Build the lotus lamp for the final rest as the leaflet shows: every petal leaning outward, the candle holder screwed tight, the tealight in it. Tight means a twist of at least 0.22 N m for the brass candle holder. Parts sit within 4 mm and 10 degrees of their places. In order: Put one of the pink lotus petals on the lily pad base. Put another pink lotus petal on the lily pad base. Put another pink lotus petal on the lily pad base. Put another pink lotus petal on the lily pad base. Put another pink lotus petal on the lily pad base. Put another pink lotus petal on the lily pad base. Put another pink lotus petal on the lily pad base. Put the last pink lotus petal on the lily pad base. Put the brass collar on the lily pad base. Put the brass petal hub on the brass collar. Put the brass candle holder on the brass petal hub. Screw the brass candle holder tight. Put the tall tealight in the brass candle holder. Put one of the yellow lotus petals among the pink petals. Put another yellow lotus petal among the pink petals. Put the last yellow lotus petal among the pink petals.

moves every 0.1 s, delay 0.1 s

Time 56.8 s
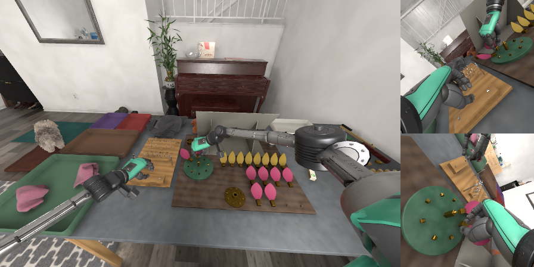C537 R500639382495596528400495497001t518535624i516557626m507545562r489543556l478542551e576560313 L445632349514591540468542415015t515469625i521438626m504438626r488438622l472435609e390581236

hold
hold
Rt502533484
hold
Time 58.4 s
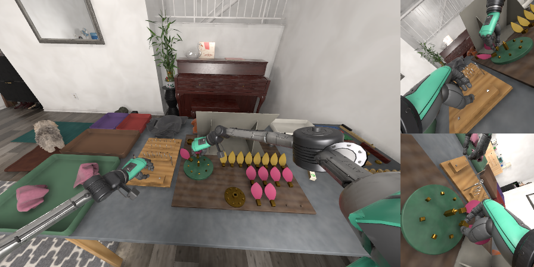C537 R500639383494596528400495495001t516535624i516558626m507545562r489543556l478542551e575561314 L445632349514591540468542415015t515469625i521438626m504438626r488438622l472435609e390581237

R501501500500495498500
R501500501500496498500
R501500501500496499500
hold
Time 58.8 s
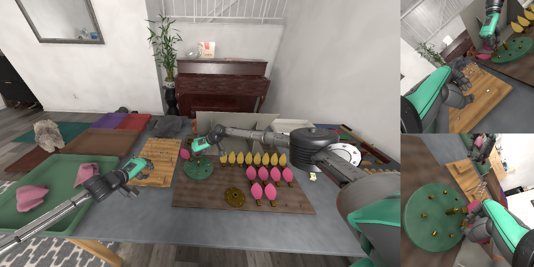C537 R500640383494596527401497488001t515535624i516558626m507545562r489543556l478542551e573562314 L445632349514591540468542415015t515469625i521438626m504438626r488438622l472435609e390581236

R501500500
hold
hold
R501500500
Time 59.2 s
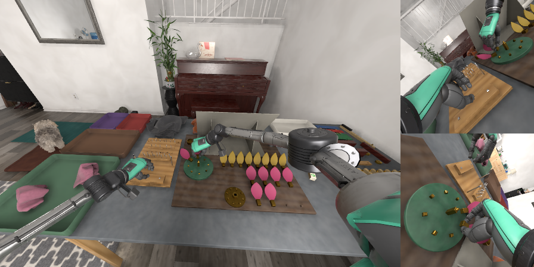C537 R500640382494596527401498486001t515535624i516558626m507545562r489543556l478542551e572562314 L445632349514591540468542415015t515469625i521438626m504438626r488438622l472435609e390581236

R501501500
R501502499
R501502499
R501503500
R501504500
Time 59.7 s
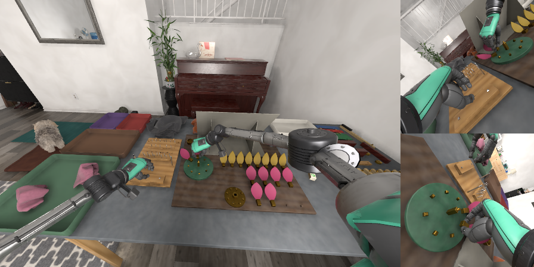C537 R500641382494596527401498486001t515535624i516558626m507545562r489543556l478542551e572563314 L445632349514591540468542415015t515469625i521438626m504438626r488438622l472435609e390581236

R501503500
R501503500
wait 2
R501501500
R500499500
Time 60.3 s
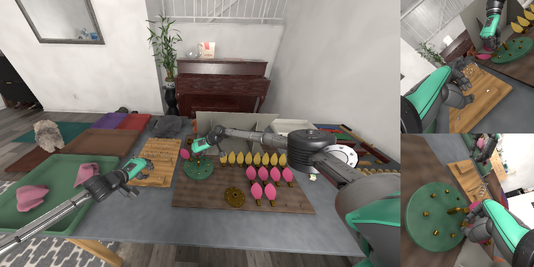C537 R500641383494596527401497486001t515535624i516558626m507545562r489543556l478542551e572563314 L445632349514591540468542415015t515469625i521438626m504438626r488438622l472435609e390581237

hold
hold
hold
Rt501517494i503480492
Rt501500500i500499500
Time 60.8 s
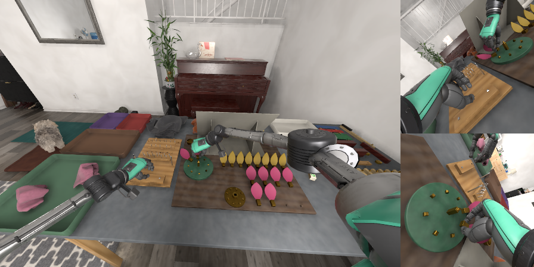C537 R500641382494596527401498486001t515535624i516558626m507545562r489543556l478542551e572563314 L445632349514591540468542415015t515469625i521438626m504438626r488438622l472435609e390581236

Rt500499500i500501500
Rt500499500i500501500
Rt500499499i500501499
Rt500498499i500502499
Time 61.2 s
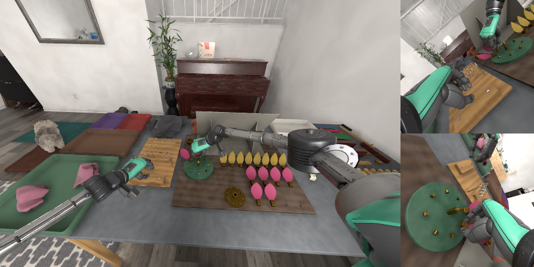C537 R500641382494596527401498486005t515532624i515560626m507545562r489543556l478542551e572563314 L445632349514591540468542415015t515469625i521438626m504438626r488438622l472435609e390581236

Rt500492500i500509499m500499504r500499504l501498502
Rt500491501i500511500l500499503
Rt500494501i500507500m500499508r501497504l501498505
Rr500499505l500499504
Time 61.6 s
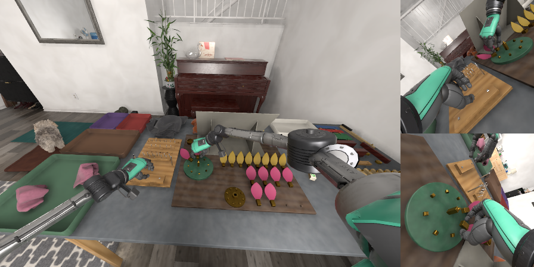C537 R500641382494596527401498486015t515526624i516568625m507544565r490542559l478541553e572563314 L445632349514591540468542415015t515469625i521438626m504438626r488438622l472435609e390581236

R500495499m500500506r500499505
R501486499m500500504r500500504l500500502
R504475498e512483501
R507467494r500500502l501500502
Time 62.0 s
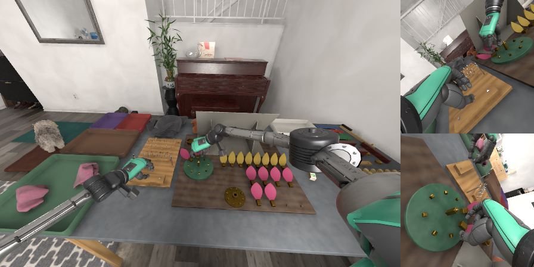C537 R501639382494596527401498486018t515523624i516570625m507543573r490540564l478540557e574561314 L445632349514591540468542415015t515469625i521438626m504438626r488438622l472435609e390581236

R514465488r500500501
R521468483499501499500
R527472479499502499500l500499501
R529479477499502500500
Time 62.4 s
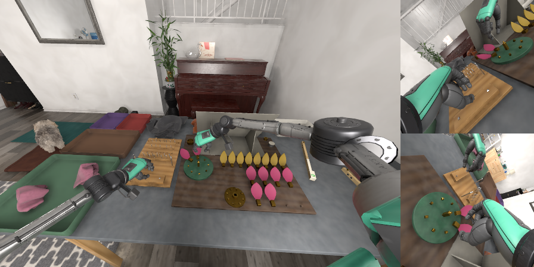C537 R506625378495596527401498487018t515523624i516570625m507543574r490540566l479540559e585552311 L445633349514591540468542415015t515469625i521438626m504438626r488438622l472435609e390581236

R532487475499502500500e536487478
R535495473499502500500e535489475
R537498472499502500500
R537499472499502499500
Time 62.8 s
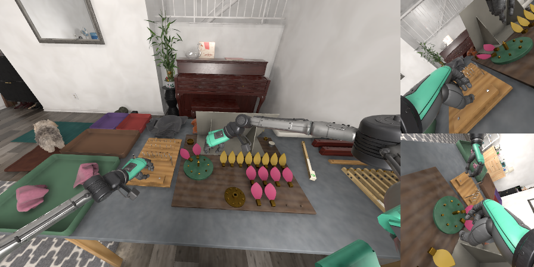C537 R520618367496596528400498491018t515523624i516570625m507543574r490540566l479539560e601546302 L445632349514591540468542415015t515469625i521438626m504438626r488438622l472435609e390581236

R537499472499503499500
R537499471
R537500472499502500500
R536501474499502500500
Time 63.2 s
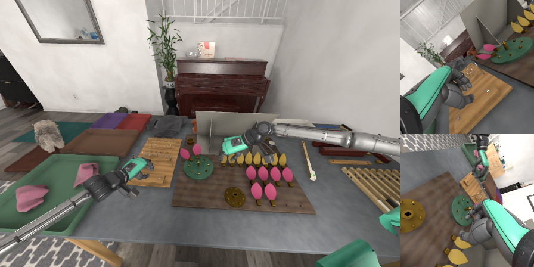C537 R538618353497596527400499494018t515523624i516570625m507543574r490540566l479539560e617545282 L445632349514591540468542415015t515469625i521438626m504438626r488438622l472435609e390581236

R535501474499502499500
R535501473500503499500
R535501472
R535501472499502500500
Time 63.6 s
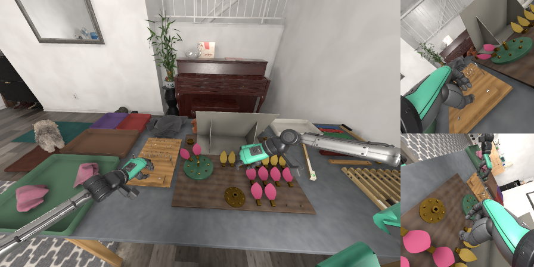C537 R551618342499596527400499498018t515523624i516570625m507543574r490540566l479539560e623544269 L445632349514591540468542415015t515469625i521438626m504438626r488438622l472435609e390581236

R534502473499502500500
R533505474499502499500e505498463
R531511475499502499500e503500466
R528518476499502500500
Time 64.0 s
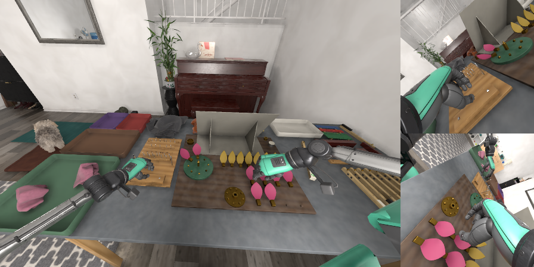C537 R566619330500596527400500501018t515523624i516570625m507543574r490540566l479539560e626541252 L445632349514591540468542415015t515469625i521438626m504438626r488438622l472435609e390581236

R526524478499502500500
R524530481499502499500
R518533487
R510536494
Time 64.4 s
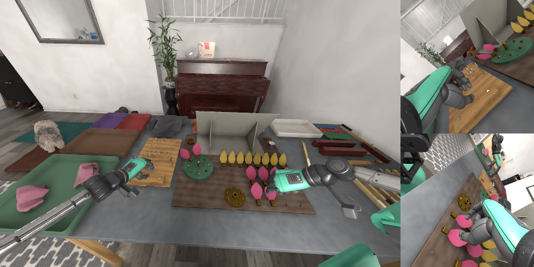C537 R577629321501597526400500504018t515523624i516570625m507543574r490540566l479539560e626542242 L445632349514591540468542415015t515469625i521438626m504438626r488438622l472435609e390581237

R504532499500500500500
R501522500
R499512499
hold
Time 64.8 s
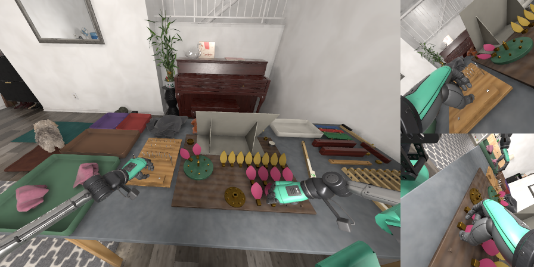C537 R580643319501597526400500505018t515523624i516570625m507543574r490540566l479539560e626544248 L445632349514591540468542415015t515469625i521438626m504438626r488438622l472435609e390581236

hold
R500500500
hold
hold
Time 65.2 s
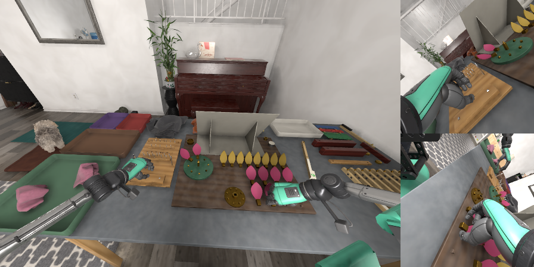C537 R580644319501597526400500505018t515523624i516570625m507543574r490540566l479539560e627544248 L445632349514591540468542415015t515469625i521438626m504438626r488438622l472435609e390581237

R500501501
R501502502
R501503503
R501503502
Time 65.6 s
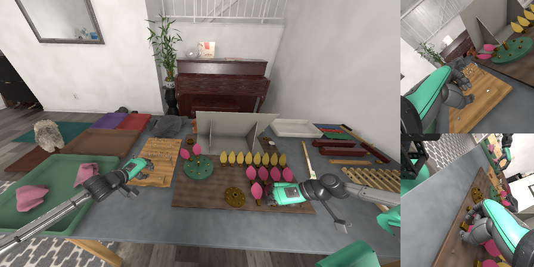C537 R580644319501596526400500505018t515523624i516570625m507543574r490540566l479539560e627544249 L445632349514591540468542415015t515469625i521438626m504438626r488438622l472435609e390581236

hold
hold
hold
Rt500505500i499496500
hold
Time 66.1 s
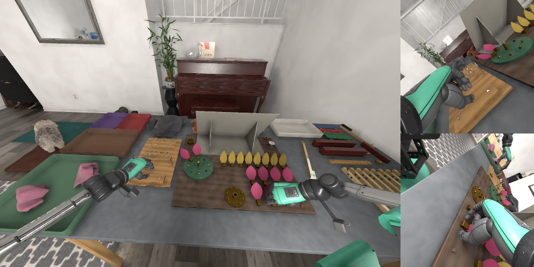C537 R581645320501596526400500505017t515524624i515570625m507543574r490540566l479539560e626545250 L445632349514591540468542415015t515469625i521438626m504438626r488438622l472435609e390581237

Rt500505500i500496500
Rt500504500i500495500
Rt500504500
Rt500504500i501495500
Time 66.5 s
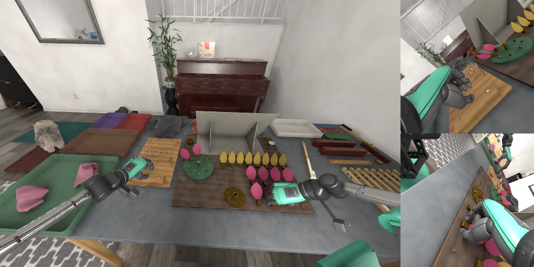C537 R581645320501597526400500505009t515530624i515564625m507543574r490540566l479539560e626545249 L445632349514591540468542415015t515469625i521438626m504438626r488438622l472435609e390581236

Rt500504500i501495500
Rt500504500i501495500
Rt499500500i500499500
Rt500507498i500493498m499500499r500500499l500501499
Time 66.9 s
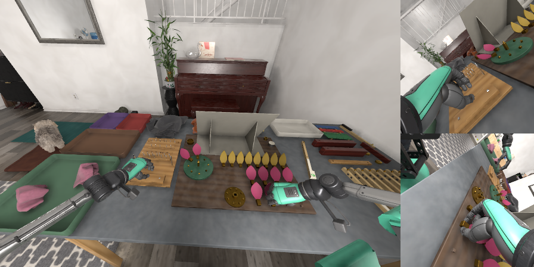C537 R581645320501597526400500505003t515533625i516560626m507543574r490540566l479539560e626545250 L445632349514591540468542415015t515469625i521438626m504438626r488438622l472435609e390581236

Rt501514495i502486495m500500497r500500497l501500497
Rt502520492i503481492l501500497
Rt502519493m500500497r500500497l501501497
Rt502519493i503481492m500500497r500500497l501500497
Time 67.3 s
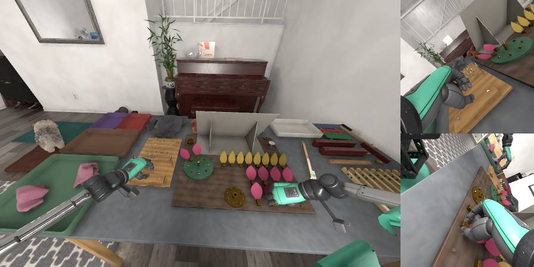C537 R581645320501597526400500505001t515535624i516559625m507544571r490540563l479539557e626545249 L445632349514591540468542415015t515469625i521438626m504438626r488438622l472435609e390581236

Rm500500497r500500497l500500498
Rm500500497r500500497l500500498
hold
R500495500m500500497r500501497l500501498
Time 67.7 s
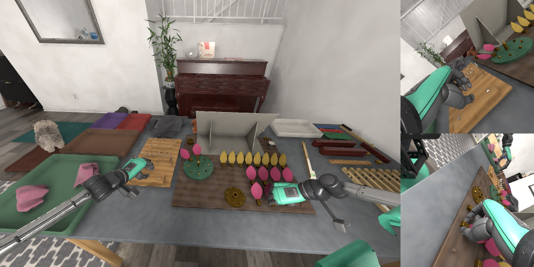C537 R581645320501597526400500505001t515535624i516559625m507544567r490540560l479540554e626545250 L445632349514591540468542415015t515469625i521438626m504438626r488438622l472435609e390581236

R500486500
R499474500m500500497l500501498
R496462502
R491458506500502500500m500501498r500501499l500501499e500495484
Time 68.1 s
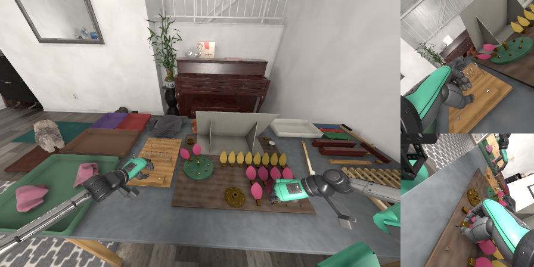C537 R580637320501596526400500505001t515535624i516559625m507544565r490541557l479541552e626543246 L445632349514591540468542415015t515469625i521438626m504438626r488438622l472435609e390581236

R485461512500504500500
R481465518500506500500
R478470520499506501500r499501499
R473476522500507501500
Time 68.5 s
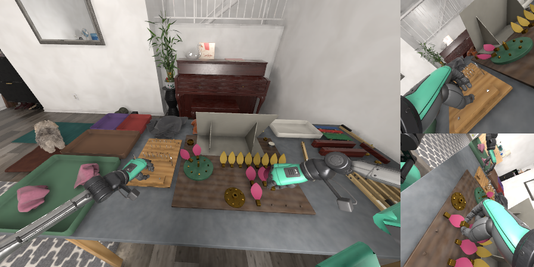C537 R573621326503596526401500511002t515535624i516559625m507545563r490541557l478541551e626542243 L445633349514591540468542415015t515469625i521438626m504438626r488438622l472435609e390582237

R468486525500508500500
R465494528500509500500
R463498529500510500500
R462499530501510501500
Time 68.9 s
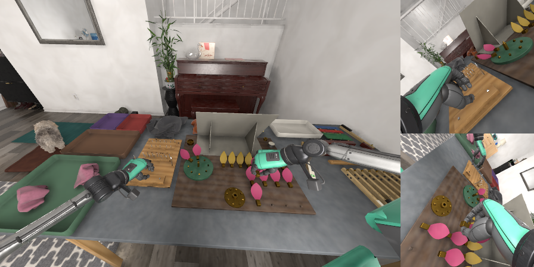C537 R558616339507597525403500525002t515535624i516559625m507545563r490542556l478542551e625542260 L445633349514591540468542415015t515469625i521438626m504438626r488438622l472435609e390582237

R463500529501510501500
R463500528501509500500
R464500528501509500500
R465500529501510500500
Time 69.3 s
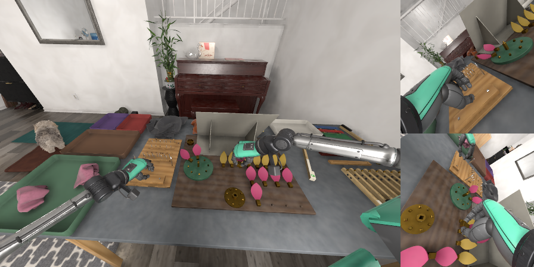C537 R542616352509597524408499538002t515535624i516559625m507545563r490542556l478542551e619545278 L445633349514591540468542415015t515469625i521438626m504438626r488438622l472435609e390582237

R465500530501510500500
R465499530501510500500
R465499530501510500500
R465503529501509500500e469505534
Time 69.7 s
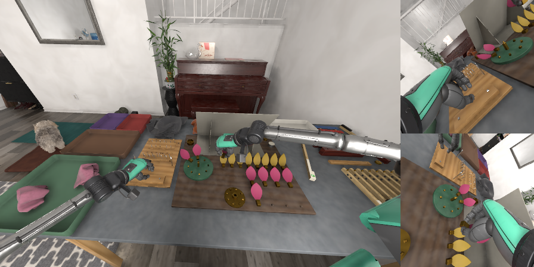C537 R528616363512597523413499550002t515535624i516559625m507545563r490542556l478542551e611548291 L445633349514591540468542415015t515469625i521438626m504438626r488438622l472435609e390582237

R467510526501508500500
R470518524501508500500
R473524522501508500500
R480531517501506500500
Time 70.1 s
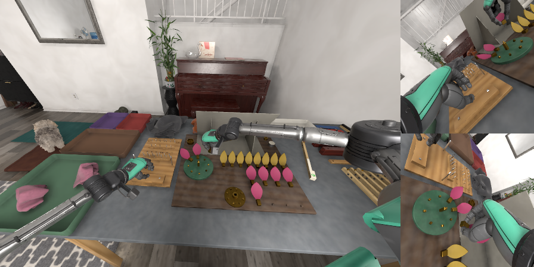C537 R514621374514597521420499560002t515535624i516559625m507545563r490542556l478542551e597550304 L445632349514591540468542415015t515469625i521438626m504438626r488438622l472435609e390581236

R489535510501504500500
R497533504
R501524501
R502513500
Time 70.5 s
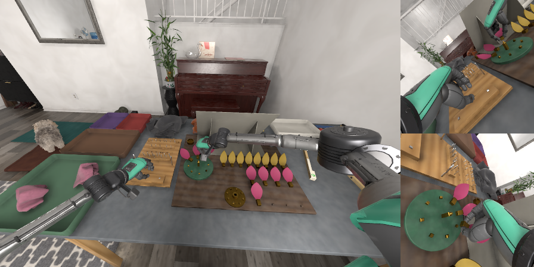C537 R510634378516597521424499564002t515535624i516559625m507545563r490542556l478542551e588558309 L445632349514591540468542415015t515469625i521438626m504438626r488438622l472435609e390581236

R501505500
hold
hold
R501500500
hold
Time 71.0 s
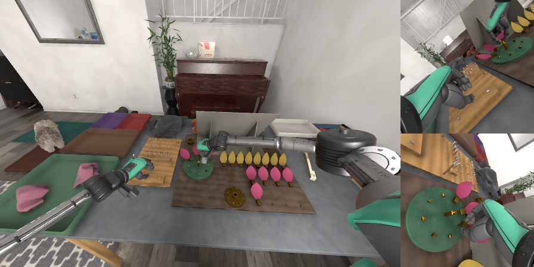C537 R510637378516597521423498564002t515535624i516559625m507545563r490542556l478542551e587559309 L445632349514591540468542415015t515469625i521438626m504438626r488438622l472435609e390581236

hold
hold
R501500500
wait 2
R500499500
hold
R499501501500501499500
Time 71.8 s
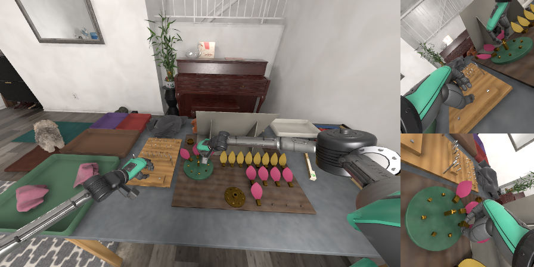C537 R510637378516597521423498564002t515535624i516559625m507545563r490542556l478542551e587559309 L445632349514591540468542415015t515469625i521438626m504438626r488438622l472435609e390581236

R499502501
R498503501501502499500
R498504501501502499500
R499502501501501499500
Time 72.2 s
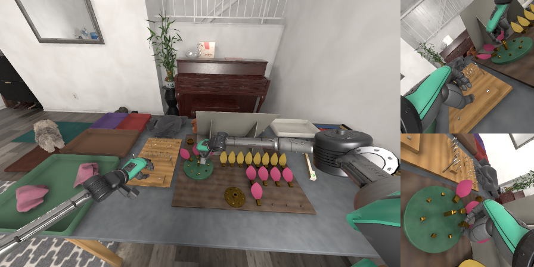C537 R510638379517596521425499566002t515535624i516559625m507545563r490542556l478542551e586560309 L445632349514591540468542415015t515469625i521438626m504438626r488438622l472435609e390581236

hold
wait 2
Rt503519493i503482493r500501500
R500501500
hold
